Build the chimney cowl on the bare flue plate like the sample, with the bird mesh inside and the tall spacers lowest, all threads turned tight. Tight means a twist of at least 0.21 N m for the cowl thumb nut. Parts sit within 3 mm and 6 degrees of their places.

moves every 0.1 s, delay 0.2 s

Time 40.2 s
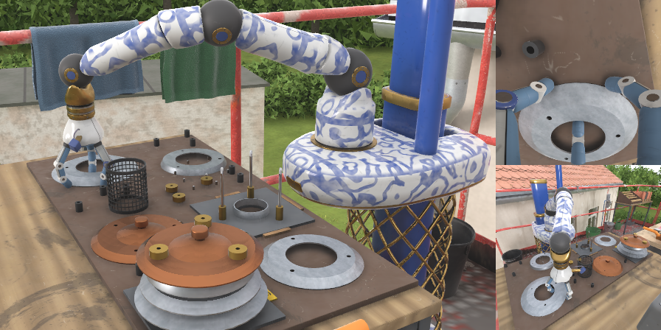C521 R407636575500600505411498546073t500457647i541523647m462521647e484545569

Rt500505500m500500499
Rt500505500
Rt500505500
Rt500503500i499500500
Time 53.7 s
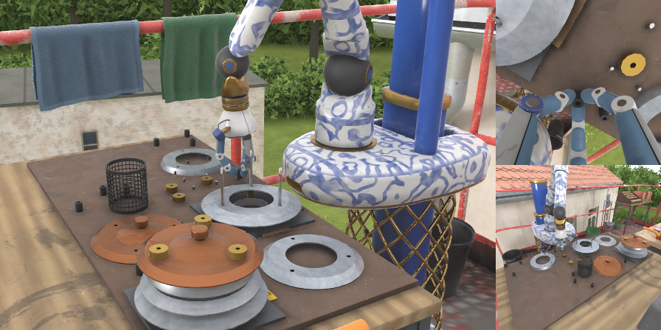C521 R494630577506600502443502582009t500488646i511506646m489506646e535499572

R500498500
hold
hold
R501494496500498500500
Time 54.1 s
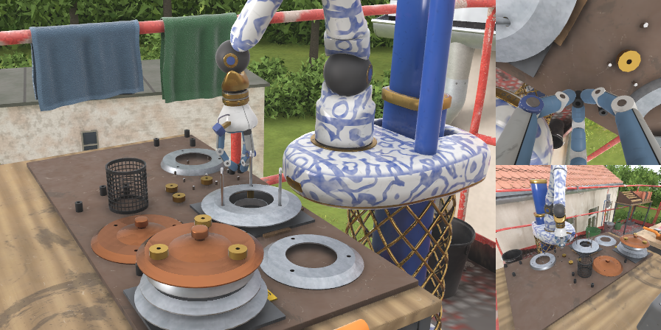C521 R494628578506600502443502582009t500488646i511506646m489506646e538498574

R502487490500496500500
R504478481500492500500
R506470474500488500500
R508465470500486499500
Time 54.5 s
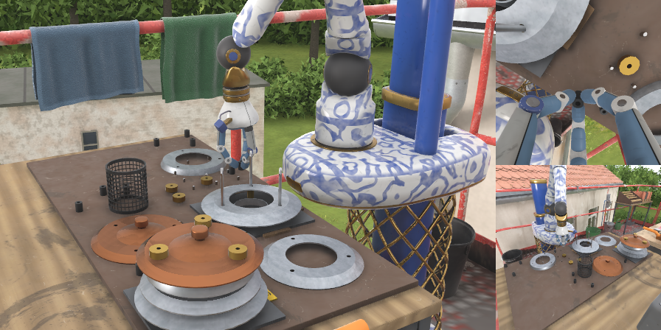C521 R494624574505600502439501580009t500488646i511506646m489506646e540497576

R507463467500485499500
R506466467500485500500
R507472469500486500500
R506480474500488500500
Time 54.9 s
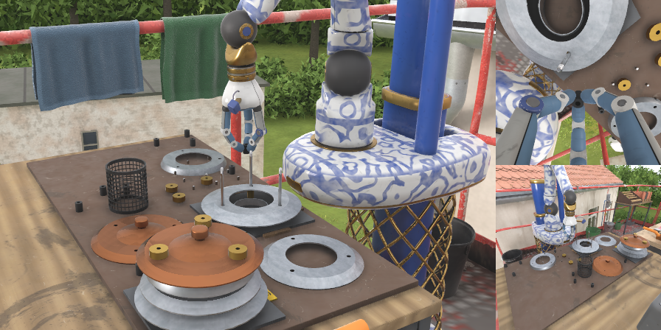C521 R497608560505600503424501565009t500488646i511506646m489506646e548493589

R504489481500491499500
R502499489500495499500
R501506495
R500505499
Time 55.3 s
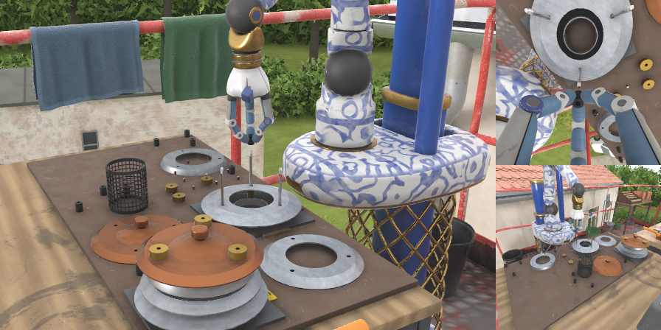C521 R499601550505600505414501551009t500488646i511506646m489506646e550493591

R500502500499500500500
hold
hold
R500501501
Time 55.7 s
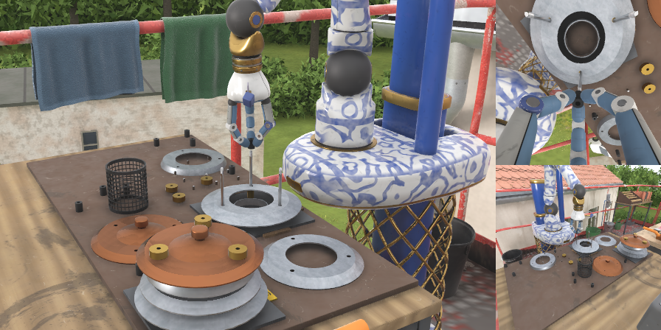C521 R500603549505600505414502551009t500488646i511506646m489506646e550493588

R499502501
R499503501i486492492m515490491
R500505500
R500507500
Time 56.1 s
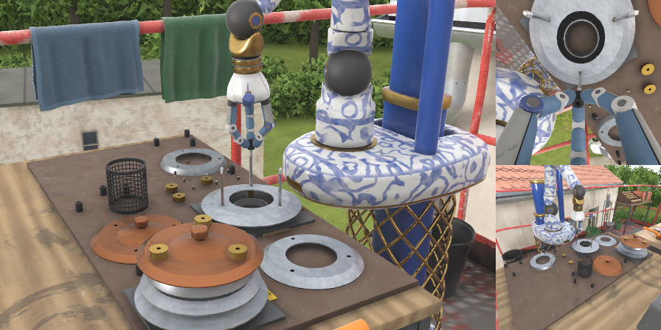C521 R499603549504600504414502551009t500488646i511506646m489506646e550493588

R500509500
R500515500
R500522500
R500526499
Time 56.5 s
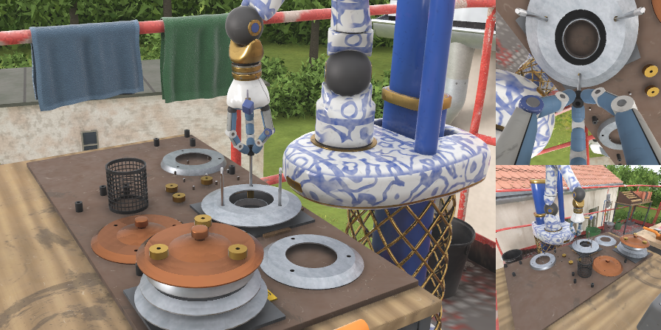C521 R499606549505600504414502551009t500488646i511506646m489506646e549494585

R500528500
R500524500
R500519500t500509496i489494494m512493493
R500512500t500503499i496498498m504497498
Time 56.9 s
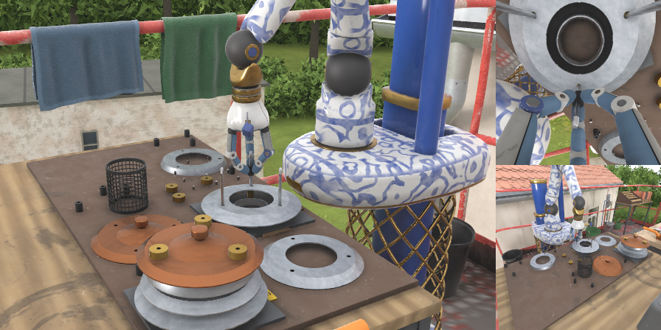C521 R499619549505600505414502551009t500488646i511506646m489506646e547497574

R500507500t500499500i501500500m499500500
R500503500i501501500m499501500
Rt500498500i502501500m499501500
Rm498501500
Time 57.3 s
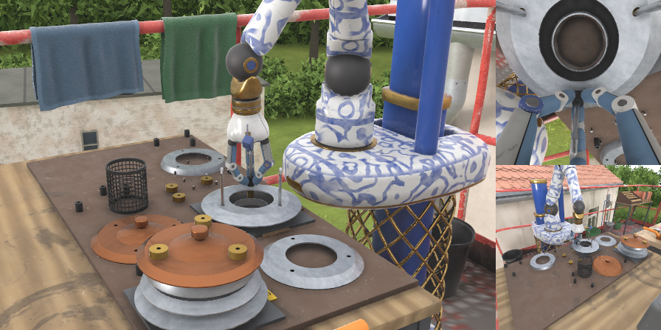C521 R499624549505600505414502551012t500486647i512507646m487507647e545499568

Rt500494500i505503500m495503500
Rt500494500i506503500m494503500
Rt500495500m496503500
hold
R500498500t500497500i503502500m498502500
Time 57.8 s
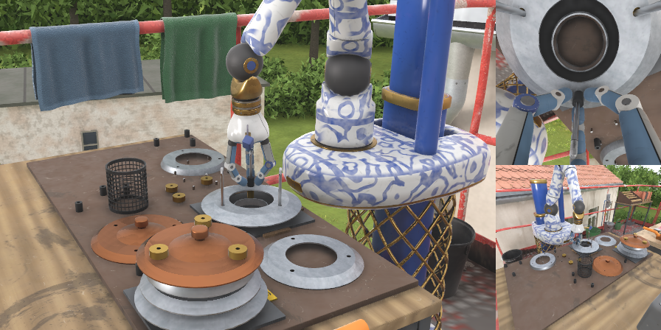C521 R499624549505600504414502551022t500481646i516509646m483509647e545499568

R500492500
R500482500
R500470500
R500462501
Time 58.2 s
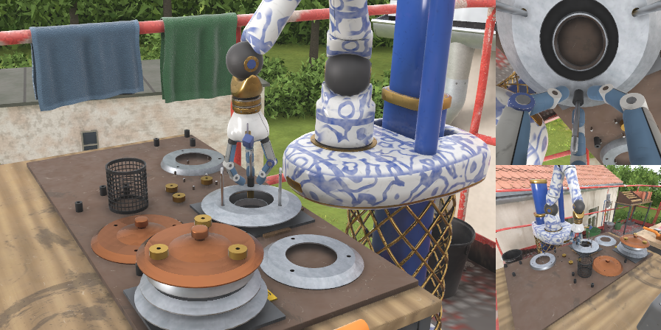C521 R499623549505600505414502551030t500477647i520511646m480512647e545498570

R499463504
R498471508
R496485515500499500500
R494499524500498500500
